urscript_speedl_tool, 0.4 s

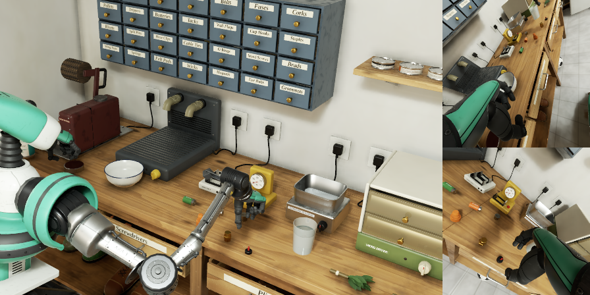R 104 885 1342, 0 100 0, 54 1 84, 50, tips 15 14 125, 23 79 126, 7 79 125, -10 40 66, -21 39 60. L -533 866 1658, 0 100 0, -98 0 -21, 20, tips 17 -22 107, 17 -71 108, 6 -43 74, -10 -40 66, -21 -39 59. Camera 1018, 2 43 90, 100 -3 0

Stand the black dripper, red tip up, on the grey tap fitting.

speedl(in_tool([-0.008, 0.031, 0.131, 0.00, 0.00, 0.00]), a=5) # right
rq_move(176) # right
set_thumb([0.002, 0.038, -0.007]) # right
set_index([-0.001, -0.023, -0.004]) # right
set_middle([-0.001, -0.022, -0.005]) # right
set_ring([-0.001, 0.000, -0.003]) # right
set_little([0.000, 0.001, -0.005]) # right
speedl(in_tool([0.000, 0.000, 0.000, 0.00, 0.00, 0.00]), a=5) # left
rq_move(204) # left
set_thumb([0.000, 0.000, 0.000]) # left
set_index([0.000, 0.000, 0.000]) # left
set_middle([0.000, 0.000, 0.000]) # left
set_ring([0.000, 0.000, 0.000]) # left
set_little([0.000, 0.000, 0.000]) # left
